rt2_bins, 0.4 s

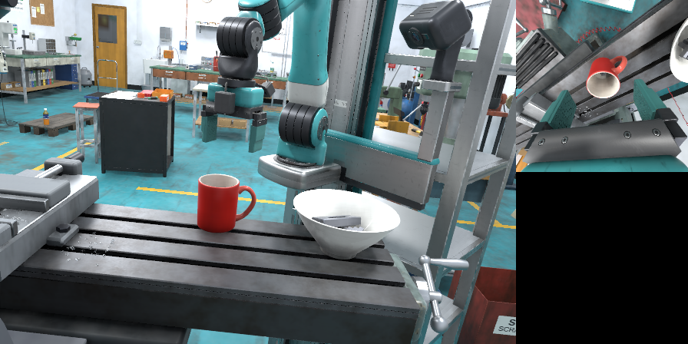R 540 -13 1241, 1 0 -100, -36 93 0, 93. Camera 1008 551 1417, -66 -68 -31, -74 67 9

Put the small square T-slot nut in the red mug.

0 103 121 151 128 128 128 1
